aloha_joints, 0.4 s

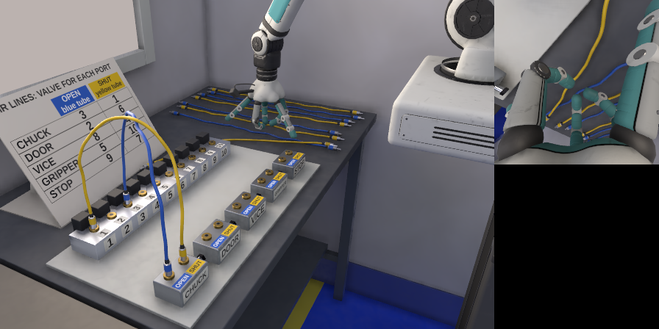R joints 21 54 93 0 33 74, 587 -199 914, 0 0 -100, -9 -100 0, 22, tips 0 -19 132, 113 -37 129, 11 15 133, -11 15 133, -113 -36 129. Torso joints 840. Base. Camera 54 900 1442, 42 -77 -47, -88 -47 -1
[0.363, 0.938, 1.629, 0.003, 0.571, 1.298, 0.14, 0.000, -0.019, 0.132, 0.113, -0.037, 0.129, 0.011, 0.015, 0.133, -0.011, 0.015, 0.133, -0.113, -0.036, 0.129, 0.840, 0.000, 0.000, 0.000]

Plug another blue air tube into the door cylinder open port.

[0.408, 0.855, 1.710, 0.009, 0.578, 0.712, 0.14, 0.000, -0.019, 0.132, 0.113, -0.037, 0.129, 0.011, 0.015, 0.133, -0.011, 0.016, 0.132, -0.113, -0.036, 0.129, 0.840, 0.000, 0.000, 0.000]
